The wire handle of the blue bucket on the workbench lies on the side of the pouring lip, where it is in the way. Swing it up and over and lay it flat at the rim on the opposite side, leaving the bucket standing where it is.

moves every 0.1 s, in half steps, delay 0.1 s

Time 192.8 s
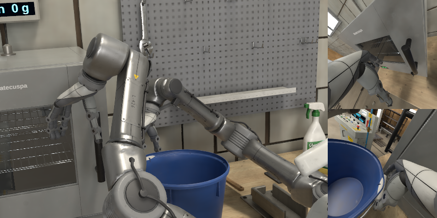C515 R479627576515598486426502432059t510499634i516600636m507548568r489546560e559627611 L442584508500600500590500456104t509510633i525388635m506387635r489387631e481596436

R504486497t499509501
R502484496501500503500t499509501
R502484496t499509501
R504486497t499509501
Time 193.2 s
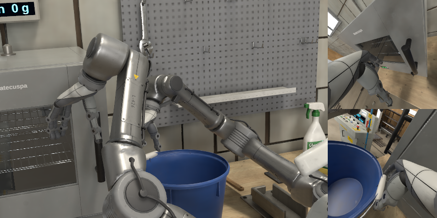C515 R479624576514598487426501433059t510499634i517600636m507548568r489546560e559626610 L443584508500600500590500456104t509510633i525388635m506387635r489387631e481596436

R504488497t499509501
R504486497t499509501
R504484497502500501500t499509501
R504486497t499509501
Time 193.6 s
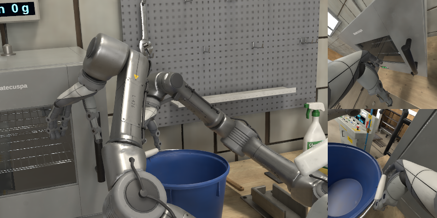C515 R480622576514598487426501433059t510499634i517600636m507548568r489546560e559625610 L442584508500600500590500456104t509510633i525388635m506387635r489387631e481596436

R504486497t499509501
R504486497t499509501
R504486497t499509501
R504486497501500503500t499509501
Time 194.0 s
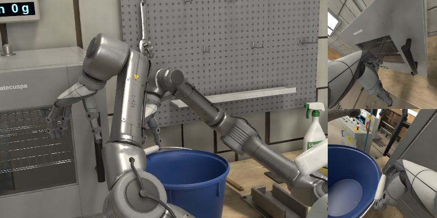C515 R480619575513598488426502433059t510499634i517600636m507548568r489546560e558623609 L443584508500600500590500456104t509510633i525388635m506387635r489387631e481596436

R504486495t499509501
R504484495t499509501
R504484495t499509501
R504486495t499509501
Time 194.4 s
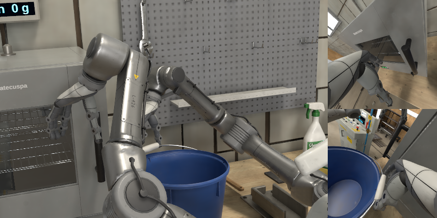C515 R480617575512599488426501433059t510499634i517600636m507548568r489546560e558621608 L443584508500600500590500456104t509510633i525388635m506387635r489387631e481596436

R504488495t499509501
R504490495t499509501
R506492496502500501500t499509501
R504494495t499509501
